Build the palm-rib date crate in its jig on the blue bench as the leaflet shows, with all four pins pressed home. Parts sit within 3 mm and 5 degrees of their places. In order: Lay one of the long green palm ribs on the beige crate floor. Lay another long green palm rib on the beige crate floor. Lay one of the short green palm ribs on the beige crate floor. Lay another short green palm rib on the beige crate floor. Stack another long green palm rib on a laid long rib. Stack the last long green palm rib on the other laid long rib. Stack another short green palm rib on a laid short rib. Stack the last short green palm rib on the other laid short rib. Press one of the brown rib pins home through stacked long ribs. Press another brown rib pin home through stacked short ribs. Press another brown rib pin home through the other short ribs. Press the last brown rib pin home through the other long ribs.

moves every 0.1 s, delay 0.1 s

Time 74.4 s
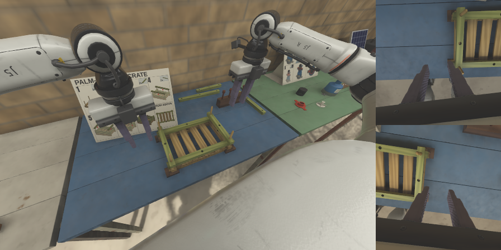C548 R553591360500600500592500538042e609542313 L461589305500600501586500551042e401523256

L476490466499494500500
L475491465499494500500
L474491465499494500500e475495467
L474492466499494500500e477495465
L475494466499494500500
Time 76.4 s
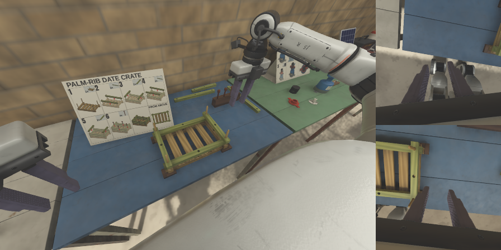C548 R553591360500600500592500538042e611542311 L433581268501600500573500568042e377523220

B500500458
B500500453
L500500501 B500500448
R501500499 B500500443
B500500438
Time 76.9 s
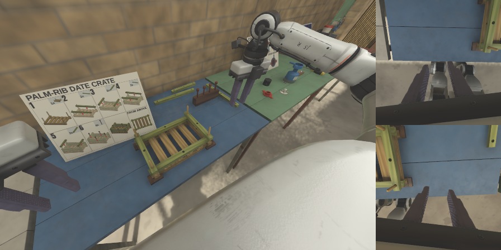C548 R553591360500600500592500538042e610542312 L433581268501600500573500568042e377523218

L501500500 B500500433
B500500430
B500500427
B500500424
R501500500 B500500421
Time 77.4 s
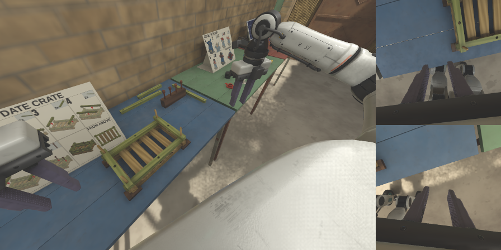C548 R554591360500600500592500538042e613542309 L433581268501600500573500568042e377523223

B500500419
B500500418
B500500418
B500500418
B500500418
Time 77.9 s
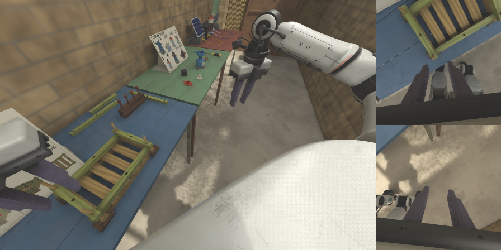C548 R554591360500600500592500538042e613542309 L433581268501600500573500568042e377523223

B500500418
B500500420
B500500422
B500500425
B500500428
